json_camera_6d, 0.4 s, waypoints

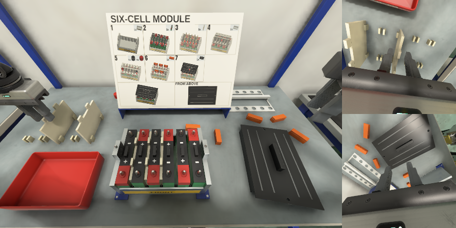R 320 -9 295, 0 66 75, -44 68 -59, 36. L -399 9 425, 0 66 75, -100 1 -1, 28. Base. Head 0 49. Camera 432, 0 -66 -75
{"right": {"position": [0.320, -0.009, 0.295], "rotation": [0.898, 0.330, -0.292, -0.441, 0.676, -0.590], "gripper": 0.036}, "left": {"position": [-0.399, 0.009, 0.425], "rotation": [0.009, 0.749, -0.663, -1.000, 0.007, -0.006], "gripper": 0.028}, "base": [0.000, 0.000, 0.000], "head": [0.000, 0.851]}

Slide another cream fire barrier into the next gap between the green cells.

{"right": {"position": [0.320, -0.009, 0.295], "rotation": [0.898, 0.330, -0.292, -0.441, 0.676, -0.590], "gripper": 0.036}, "left": {"position": [-0.399, 0.011, 0.427], "rotation": [0.009, 0.750, -0.661, -1.000, 0.007, -0.006], "gripper": 0.028}, "base": [0.000, 0.000, 0.000], "head": [0.000, 0.850]}
